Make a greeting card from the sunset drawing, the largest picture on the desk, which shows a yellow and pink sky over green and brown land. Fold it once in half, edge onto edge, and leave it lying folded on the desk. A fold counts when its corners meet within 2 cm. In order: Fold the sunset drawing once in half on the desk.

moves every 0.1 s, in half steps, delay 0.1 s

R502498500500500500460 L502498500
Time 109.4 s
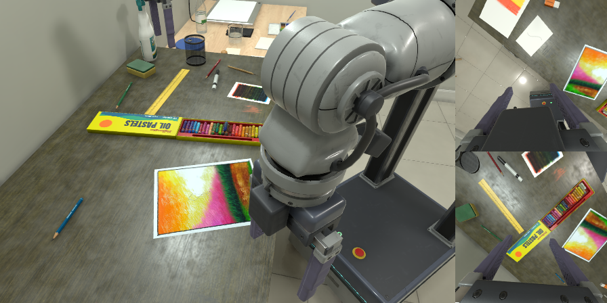C543 R458587455500600500554500416080e483525457 L516587297500600500447500585080e537525311

R503498488496506499460 L500498510499502504500
R505496472490518498460 L494498525498504508500
R507496448483534496500 L488496549496506516500
R508492424475550492500 L483494568496510524500
R512488402468564486460 L481490588494512532500
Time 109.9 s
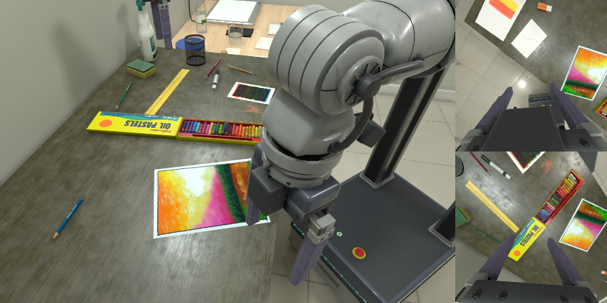C543 R459587448501600492540492409067e483525456 L514587303493600499449498586080e539525315

R512482390466570479460 L476484599491514535500
R512476385465574475460 L474480607489516536500
R512468384464574469460 L475474609489516536500
R513462388463572464465 L478470608489514536500
R511456387465572458500 L479464610489514536500
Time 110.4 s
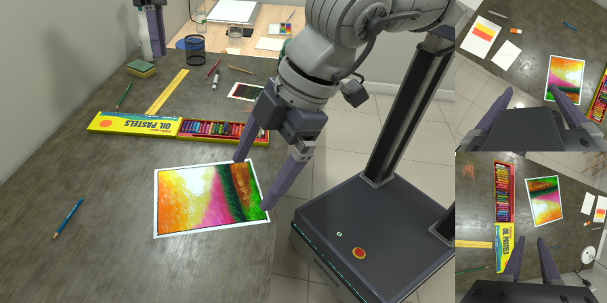C543 R461582421507592462478464409022e482525449 L508583328465593494462492592080e552525340

R510452391466568455500 L481460611487514536500
R510446393467566449500 L484454609485514535500
R510440400468562445500 L486450608485514535500
R509436403469558443500 L490446609485514535500
R507434411471552441500 L493444605486512534500
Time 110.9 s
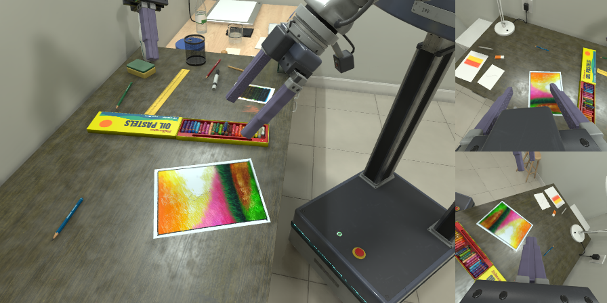C543 R463571395512573433420467450000e481525442 L504573355437577489476494597080e566525366

R507434419473546442500 L496444600486510532500
R505444437477536449500 L499452582488508526500
R505456454482526463500 L501462562491506518500
R503470472489514477500 L502476535495504511500
L501488515497502505500
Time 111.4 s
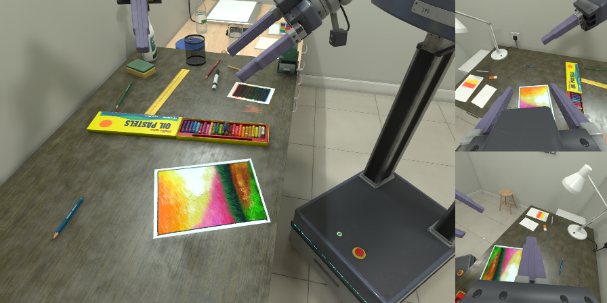C543 R464558379513554417402498482000e480525437 L503563376421561487483499599080e577525386

hold
hold
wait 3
R502498499 L502498499
R504498499 L504496499
hold
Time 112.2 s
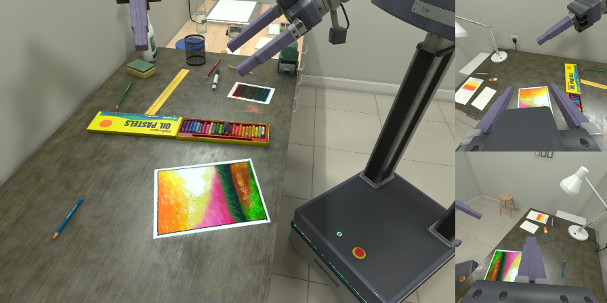C543 R464557378514552416401500483000e480524436 L503562377421559487484500599080e578524387

L502498499
hold
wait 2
R502502500 L502502500
R500510500e500512500 L502510500e500512500
R500518500e500522500 L502520500e500522500
